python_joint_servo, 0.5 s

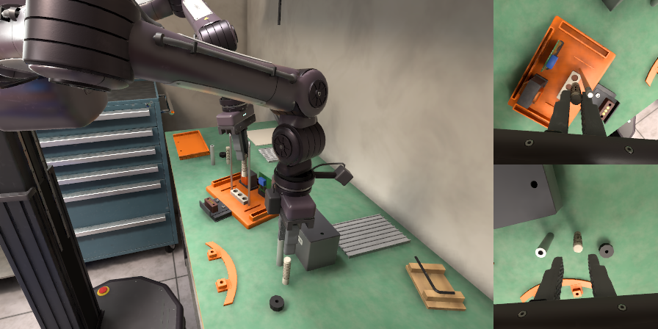R joints 103 52 -121 82 -71 12 -60, 524 -361 931, -3 1 -100, 1 -100 -1, 30. L joints 108 1 -113 88 -62 11 -39, 483 -81 987, 13 -10 -99, -61 -79 0, 13. Torso joints 772. Base. Camera 373 -787 1329, 15 87 -46, 99 -17 0
right.servo_j([1.796, 0.902, -2.110, 1.433, -1.248, 0.201, -1.056])
right.gripper.move(0.030)
left.servo_j([1.889, 0.019, -1.967, 1.537, -1.077, 0.194, -0.683])
left.gripper.move(0.013)
torso.move(0.772)
base.move(0.000, 0.000, 0.000)

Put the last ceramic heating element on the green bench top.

right.servo_j([1.873, 0.907, -2.052, 1.720, -1.318, 0.154, -0.909])
right.gripper.move(0.062)
left.servo_j([1.959, 0.220, -1.988, 1.962, -0.985, 0.119, -0.890])
left.gripper.move(0.009)
